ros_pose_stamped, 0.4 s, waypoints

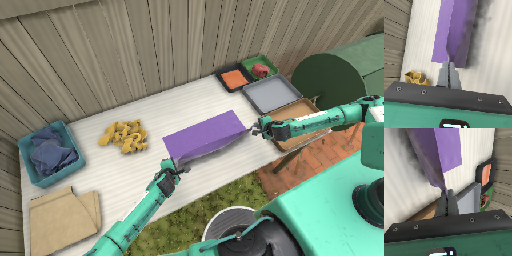R 516 -237 148, 67 -10 -73, 74 0 68, 2. L 505 244 159, 60 -47 -65, -74 0 -68, 2. Base. Camera 137 357 1067, 47 -25 -85, -44 -90 2
right_pose: {position: {x: 0.5157, y: -0.2367, z: 0.1482}, orientation: {x: 0.670, y: 0.646, z: 0.221, w: 0.291}}
right_gripper: {position: 0.0020}
left_pose: {position: {x: 0.5048, y: 0.2436, z: 0.1593}, orientation: {x: -0.579, y: 0.700, z: -0.408, w: 0.090}}
left_gripper: {position: 0.0018}
base: {forward: 0.0000, left: 0.0000, turn_left: 0.000}

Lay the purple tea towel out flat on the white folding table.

right_pose: {position: {x: 0.4072, y: -0.2365, z: 0.0539}, orientation: {x: 0.638, y: 0.604, z: 0.304, w: 0.367}}
right_gripper: {position: 0.0016}
left_pose: {position: {x: 0.3925, y: 0.2414, z: 0.0600}, orientation: {x: -0.521, y: 0.684, z: -0.479, w: 0.176}}
left_gripper: {position: 0.0000}
base: {forward: -0.0002, left: 0.0000, turn_left: 0.000}
